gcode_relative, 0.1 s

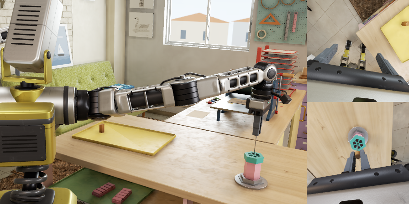R -34 -759 195, 1 0 -100, -75 66 -1, 15. L 402 35 296, 0 0 -100, 0 -100 0, 110. Base. Camera -1055 -187 569, 95 -19 -25, -19 -98 4

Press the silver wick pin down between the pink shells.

T1 G91 G1 X0.0 Y-0.1 Z-2.1 A0.0 B0.0 C0.0 S0.0
